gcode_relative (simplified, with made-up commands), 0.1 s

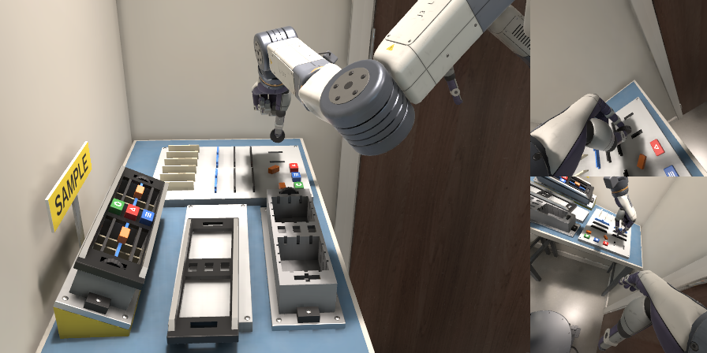R 333 44 138, -21 3 -98, 71 69 -13, 96, tips 15 -12 123, 21 106 124, 4 106 125, -13 107 122, -28 104 102. L 494 331 81, 0 0 -100, -86 51 0, 0, tips 15 -37 124, 17 -55 126, 7 -45 63, -10 -41 57, -22 -41 52. Base. Camera -352 943 470, 74 -51 -44, -56 -83 1

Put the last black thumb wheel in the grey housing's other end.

T2 G91 G1 X-6.2 Y3.8 Z4.9 A0.0 B0.0 C0.0 S0.1
